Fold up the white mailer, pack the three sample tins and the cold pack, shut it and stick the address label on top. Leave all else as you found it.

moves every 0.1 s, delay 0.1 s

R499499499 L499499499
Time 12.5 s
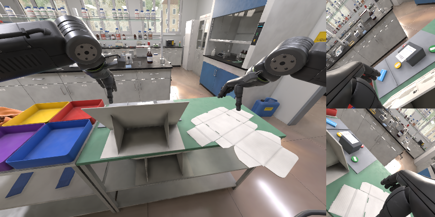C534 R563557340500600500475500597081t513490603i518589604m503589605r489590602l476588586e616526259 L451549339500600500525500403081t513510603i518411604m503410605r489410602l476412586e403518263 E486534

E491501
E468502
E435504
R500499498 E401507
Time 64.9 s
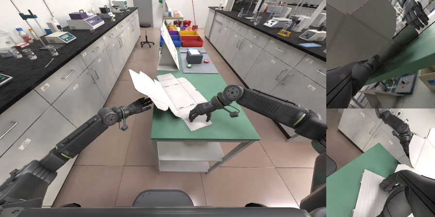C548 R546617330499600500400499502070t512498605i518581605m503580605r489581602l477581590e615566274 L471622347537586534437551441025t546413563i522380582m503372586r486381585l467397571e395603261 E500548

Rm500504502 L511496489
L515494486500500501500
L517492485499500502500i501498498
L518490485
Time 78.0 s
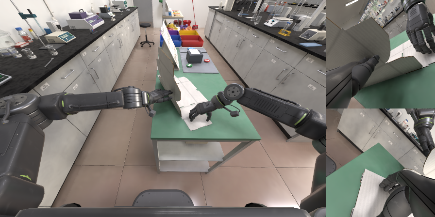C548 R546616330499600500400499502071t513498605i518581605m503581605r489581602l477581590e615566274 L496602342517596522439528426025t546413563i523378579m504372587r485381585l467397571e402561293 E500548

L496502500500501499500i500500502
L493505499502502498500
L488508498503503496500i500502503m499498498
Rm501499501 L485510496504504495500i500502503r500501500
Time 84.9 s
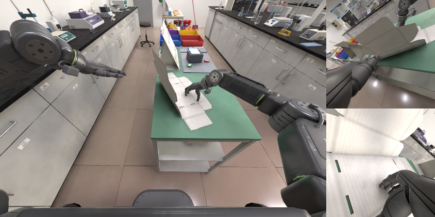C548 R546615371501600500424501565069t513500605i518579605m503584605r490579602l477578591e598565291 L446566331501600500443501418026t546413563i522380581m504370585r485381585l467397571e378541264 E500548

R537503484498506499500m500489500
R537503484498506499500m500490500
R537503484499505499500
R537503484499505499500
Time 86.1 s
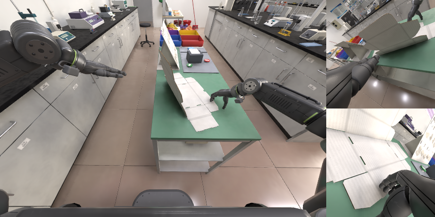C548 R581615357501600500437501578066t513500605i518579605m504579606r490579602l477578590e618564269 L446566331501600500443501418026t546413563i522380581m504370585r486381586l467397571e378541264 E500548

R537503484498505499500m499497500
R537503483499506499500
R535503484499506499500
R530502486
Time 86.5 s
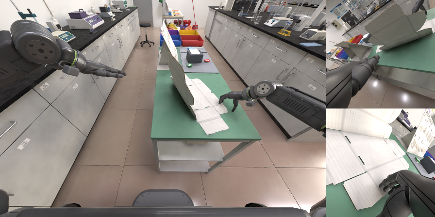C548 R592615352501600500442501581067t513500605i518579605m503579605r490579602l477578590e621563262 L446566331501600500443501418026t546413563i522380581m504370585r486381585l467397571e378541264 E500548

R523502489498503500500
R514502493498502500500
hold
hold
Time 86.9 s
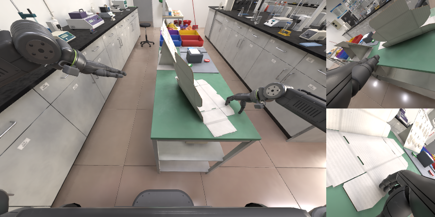C548 R598615350501600499444501583067t513500605i518579605m503579605r490579602l477578590e623562259 L446566331501600500443501418026t546413563i522380581m504370585r486381585l467397571e378541264 E500548

hold
R500497499500500500500t500498500i500502500m500499501r500503500l500503499
R500493499499500499500t500497500i500504500m500501501r500504500l500505498
R499487499t500492499i500508500m499508501r500508500l500507497
R496483501t500492499i500508499m500511500r500507500l500507496
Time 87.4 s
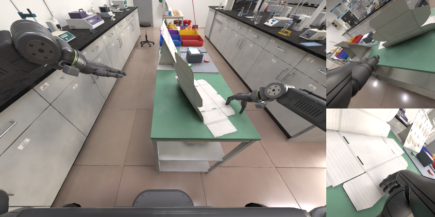C548 R598614349502600499444502583074t513496605i518584605m503581606r489583603l477583588e623561259 L446566331500600500443500418026t546413563i522380581m504370585r486381585l467397571e378541264 E500548

R485484507500500500500r500507500
R473487515500499501500t500497499
R464492521500498501500m500501499
R460495524500498500500
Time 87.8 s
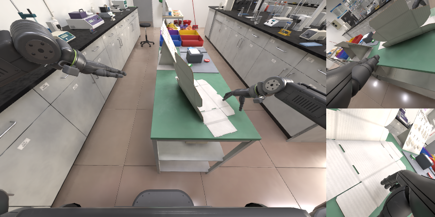C548 R591609354501600498443502582081t513490603i518589604m503589606r489590603l477585587e621562264 L446566331501600500443500418026t546413563i522380581m504370585r486381585l467397571e378541264 E500548

R458496525501498500500
R459496524501498500500 Lr500501500
R459497524501498500500 Lr500498497
R459498524501498500500e477501532
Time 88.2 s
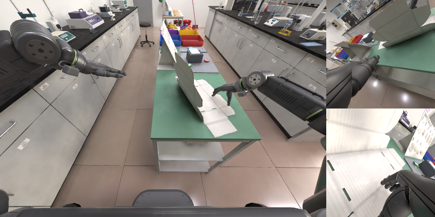C548 R577608362501600498441502581081t513489603i518589604m503589605r489590603l477585587e614563274 L446566331501600500443500418026t546413563i522380581m504370585r486382587l467397571e378541264 E500548

R459498524501498501500
R460498523501498500500
R465499519500498500500
R472499515
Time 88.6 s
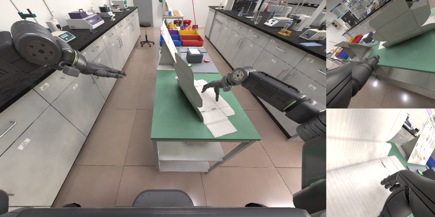C548 R566609369501600499440502580081t512489603i518589604m503589605r489590603l477586587e609564281 L446566331501600500443500418026t546413563i522380581m504370585r486381586l467397571e378542264 E500548

R483499509501499500500
Rl499502499
hold
hold
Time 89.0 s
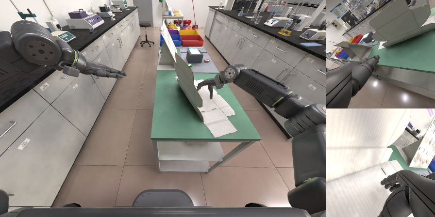C548 R560608372501600499439501579081t512490603i518589604m503589605r489590603l477587586e604564286 L446566331501600500443500418026t546413563i522380581m504370585r486381585l467397571e378542264 E500548

hold
Rt500499500i500502499m500501500
Rt500494498i500507497m500504499r500501499
Rt500487493i500514492m500511494r500507496l500504497
Rt499484489i500519487m500516490r500511493l500508494
Rt499486488i500515489m500516488r500518487l498514488
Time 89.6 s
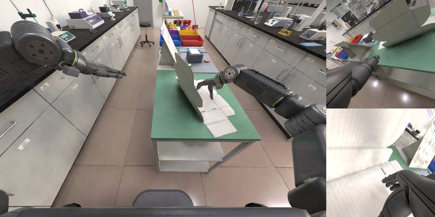C548 R560608372501600499439501579081t512477597i518601598m503600600r489596599l477590584e604564286 L446566331501600500443500418026t546413563i522380581m504370585r486381585l467397571e378542264 E500548

Rt499492492i500511490m500511491r500513490l498515486
Rt501496496i500504496r500509492
Ri500501498
Rl499502497
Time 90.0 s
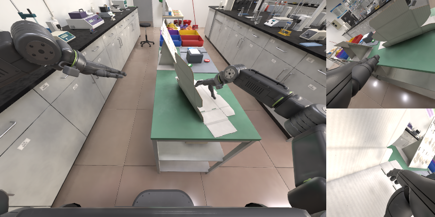C548 R560608372501600499439501579081t512469589i518610590m503610591r489610588l474604571e604564286 L446566331501600500443500418026t546413563i522380581m504370585r486381585l467397571e378542264 E500548

R500501499r500501500
R500505499 Lr500501500
R499510498500500501500 Lr500498497
R498515498
R498518498
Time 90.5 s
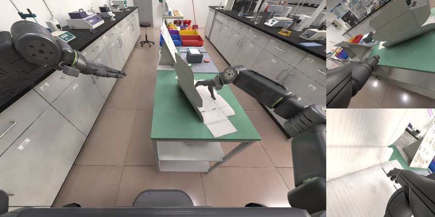C548 R560611372501600499439501579081t513469589i518610589m503610591r489611588l475603572e604566286 L446566331501600500443501418026t546413563i522380581m504370585r486382587l467397571e378542264 E500548

R498520498
R498518498 Lr499497496
R498515498
R498510499
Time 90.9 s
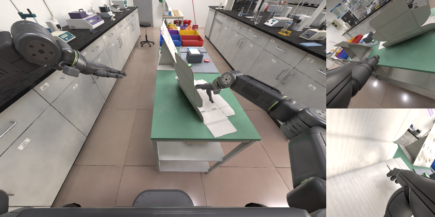C548 R559617372500600499439501579081t513469589i518610589m503610591r489611588l475603572e603568286 L446566331501600500443500418026t546413563i522380581m504370585r486381585l467397571e378542264 E500548

R499505499
hold
R500500499
R500500499500500501500
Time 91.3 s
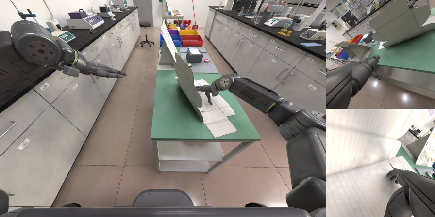C548 R559619372500600499439501579081t513469589i518610589m503610591r489611588l475603572e603569286 L446566331501600500443500418026t546413563i522380581m504370585r485381585l467397571e378542264 E500548

hold
hold
Lr500501500
Lr500498497
R500500499 Lr500497496
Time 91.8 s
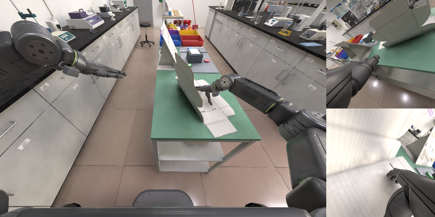C548 R559619372499600499439500579081t513469589i518610589m503610591r489611588l475603572e603569286 L446566331501600500443500418026t546413563i522380581m504370585r485382587l467397571e378542264 E500548

R500502499
R500504499
R500504499
R500505499
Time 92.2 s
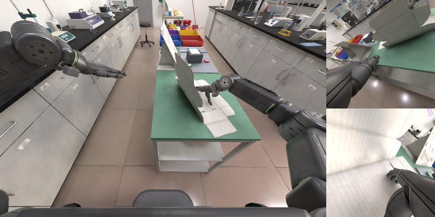C548 R559620372499600500439500579081t513469589i518610589m503611590r489611588l475603572e603570286 L446566331501600500443501418026t546413563i522380581m504370585r485381585l467397571e378542264 E500548

R500504499
hold
hold
Rm501499502
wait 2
R502503498499501499500 Lr500501500
R506503496 Lr500498497
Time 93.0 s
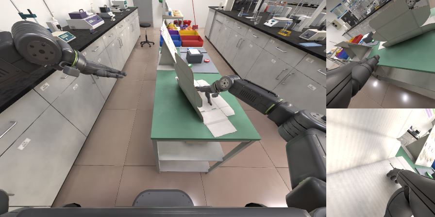C548 R559620373499600500439499579081t513469589i518610589m503611590r489611588l475603572e603570286 L446566331501600500443501418026t546413563i522380581m504370585r485381585l467397571e378542264 E500548

R513503493499503499500m500498502
R520503489499504499500
R525503486499505500500
R528503485499505500500m499495504
